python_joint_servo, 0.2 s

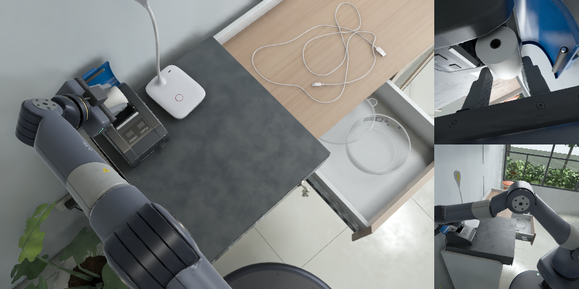R joints 41 63 44 -44 68 -68, 465 -542 968, -30 -60 -75, 71 -66 24, 43. Torso joints 512. Camera 209 -152 1833, 2 -33 -94, -100 -9 1
arm.servo_j([0.715, 1.095, 0.765, -0.768, 1.189, -1.189])
arm.gripper.move(0.043)
torso.move(0.512)

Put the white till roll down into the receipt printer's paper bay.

arm.servo_j([0.716, 1.134, 0.740, -0.763, 1.201, -1.203])
arm.gripper.move(0.034)
